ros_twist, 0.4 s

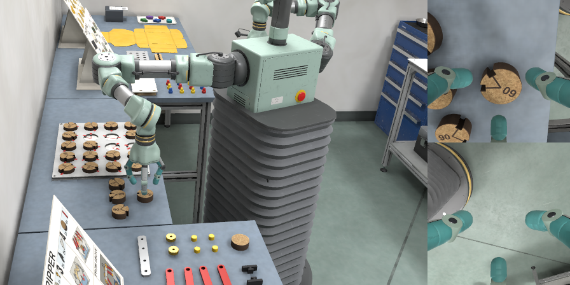R 431 -236 179, 0 0 -100, 27 -96 0, 59, tips 0 -38 147, 33 19 147, -33 19 146. L -80 544 50, 0 0 -100, 6 -100 0, 60, tips 0 38 147, 32 -19 146, -33 -19 146. Base. Camera -1298 1136 932, 73 -50 -47, -53 -84 8

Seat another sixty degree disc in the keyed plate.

right_twist: {linear: {x: 0.000, y: 0.000, z: 0.000}, angular: {x: 0.00, y: 0.00, z: 0.00}}
right_gripper: {position: 0.059}
right_thumb: {thumb_x: 0.000, thumb_y: 0.000, thumb_z: 0.000}
right_index: {index_x: 0.000, index_y: 0.000, index_z: 0.000}
right_middle: {middle_x: 0.000, middle_y: 0.000, middle_z: 0.000}
left_twist: {linear: {x: -0.003, y: 0.000, z: -0.013}, angular: {x: 0.00, y: 0.00, z: 0.00}}
left_gripper: {position: 0.060}
left_thumb: {thumb_x: 0.000, thumb_y: 0.000, thumb_z: 0.000}
left_index: {index_x: 0.000, index_y: 0.000, index_z: 0.000}
left_middle: {middle_x: 0.000, middle_y: 0.000, middle_z: 0.000}
cmd_vel: {linear: {x: 0.000, y: 0.000}, angular: {z: 0.000}}
